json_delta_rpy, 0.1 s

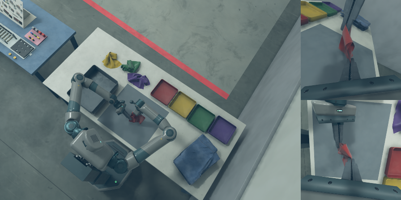R 536 -62 961, 0 0 -100, 100 -6 0, 3. L 466 -8 873, -6 -82 -57, -81 -29 50, 3. Base. Camera 52 -410 2976, 30 16 -94, 59 -81 5

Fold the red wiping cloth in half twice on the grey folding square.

{"right": {"position": {"x": 1.8, "y": 0.5, "z": -4.1}, "grip": 0.03}, "left": {"position": {"x": 0.5, "y": 0.0, "z": -3.8}, "rotation": {"roll": 0.2, "pitch": 1.0, "yaw": 0.5}, "grip": 0.02}}
